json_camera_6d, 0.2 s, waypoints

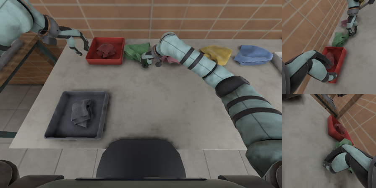R 28 -166 573, 0 45 89, -85 -47 24, 0, tips 14 36 102, 18 48 104, 4 49 104. L -259 -193 425, -1 45 89, -50 77 -40, 22, tips 13 -22 105, 18 -56 105, 4 -56 106. Base. Head 0 49. Camera 446, 0 -46 -89
{"right": {"position": [0.028, -0.166, 0.573], "rotation": [-0.529, 0.756, -0.384, -0.848, -0.473, 0.237], "gripper": 0.000, "thumb": [0.014, 0.036, 0.102], "index": [0.018, 0.048, 0.104], "middle": [0.004, 0.049, 0.104]}, "left": {"position": [-0.259, -0.193, 0.425], "rotation": [0.867, 0.446, -0.222, -0.499, 0.771, -0.397], "gripper": 0.022, "thumb": [0.013, -0.022, 0.105], "index": [0.018, -0.056, 0.105], "middle": [0.004, -0.056, 0.106]}, "base": [0.000, 0.000, 0.000], "head": [0.000, 0.849]}

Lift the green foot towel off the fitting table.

{"right": {"position": [0.030, -0.169, 0.565], "rotation": [-0.529, 0.756, -0.385, -0.848, -0.473, 0.238], "gripper": 0.000, "thumb": [0.015, 0.045, 0.099], "index": [0.017, 0.042, 0.101], "middle": [0.004, 0.046, 0.103]}, "left": {"position": [-0.259, -0.193, 0.425], "rotation": [0.867, 0.447, -0.221, -0.499, 0.770, -0.398], "gripper": 0.022, "thumb": [0.013, -0.022, 0.105], "index": [0.017, -0.056, 0.105], "middle": [0.003, -0.057, 0.105]}, "base": [0.000, 0.000, 0.000], "head": [0.000, 0.849]}
